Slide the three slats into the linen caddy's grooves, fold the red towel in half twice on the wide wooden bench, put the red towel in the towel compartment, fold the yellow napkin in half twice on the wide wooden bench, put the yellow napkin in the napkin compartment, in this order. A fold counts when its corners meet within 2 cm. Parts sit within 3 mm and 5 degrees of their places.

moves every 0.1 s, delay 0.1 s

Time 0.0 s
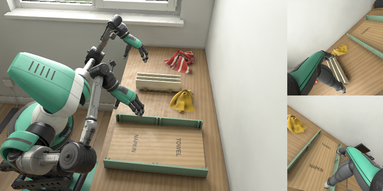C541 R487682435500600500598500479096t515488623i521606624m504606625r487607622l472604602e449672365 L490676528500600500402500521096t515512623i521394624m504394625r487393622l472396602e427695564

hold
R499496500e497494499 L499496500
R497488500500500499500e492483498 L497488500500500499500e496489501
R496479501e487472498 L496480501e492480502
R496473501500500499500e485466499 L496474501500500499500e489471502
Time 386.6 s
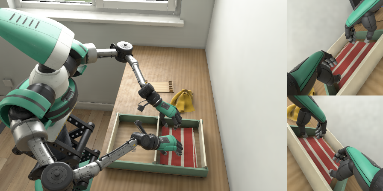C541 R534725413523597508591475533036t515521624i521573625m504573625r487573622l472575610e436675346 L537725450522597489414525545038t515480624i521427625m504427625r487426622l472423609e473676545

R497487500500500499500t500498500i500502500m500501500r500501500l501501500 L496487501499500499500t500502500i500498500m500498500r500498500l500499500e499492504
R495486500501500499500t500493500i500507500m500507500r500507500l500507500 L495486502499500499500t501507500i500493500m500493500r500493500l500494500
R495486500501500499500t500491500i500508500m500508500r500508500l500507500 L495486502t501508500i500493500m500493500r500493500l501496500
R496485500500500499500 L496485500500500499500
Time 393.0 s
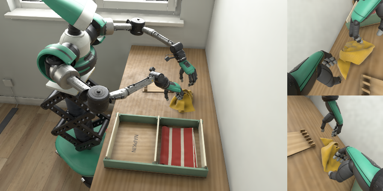C541 R544727506505600502592495539044t515517624i521576625m504576625r487578622l472579609e454673441 L568727541504600496432505573044t515483624i521424625m504424625r487423622l473421609e490672620

R500499500500500500500 Li500499500
hold
hold
L500501499500501500500r500501500
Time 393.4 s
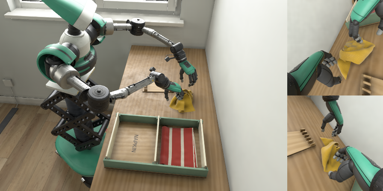C541 R544727506504600502592495539044t515517624i521577625m504576625r487578622l472579609e454673441 L568727541504600497432505573045t515483624i521423625m504424625r487423622l473421609e490672620

L501502499500502501500l500501500
L502505497501503501500t500495500i500502500m500501500
L503508496501504501500t500498500r500501500l500502500
L504510495502505501500t500495500i500503500m500502500r500501500
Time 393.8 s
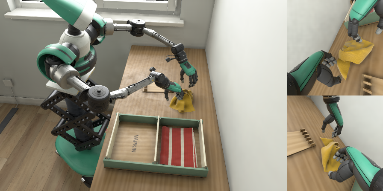C541 R544727506504600502592495539044t515517624i521577625m504576625r487578622l472579609e454673441 L569730539502600498436503577041t515480624i521425625m504424625r487424622l473422609e491674617

L505511495502506501500t499500500i500501500r500502500
L505511495501505501500t500497500i500502500r500501500
L503512497501504501500t500502500i500499500
L502513498i500499500
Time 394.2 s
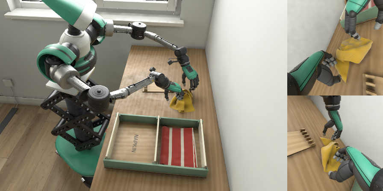C541 R544727506504600502592495539044t515517624i521577625m504576625r487578622l472579609e454673441 L571734538500600499441501581038t515479624i521426625m504426625r487425622l473423609e493676610

L502513499501501500500t500502500i500499500
L501512499
L499511499
L499508500
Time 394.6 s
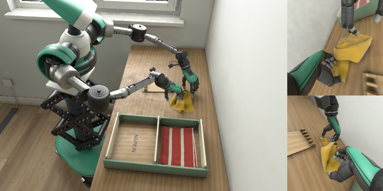C541 R544727506504600502592495539044t515517624i521577625m504576625r487578622l472579609e454673441 L571740537500600500442500581040t515481624i521425625m504426625r487425622l473423609e492679608

L500504500
L499503501
hold
Lm500499500
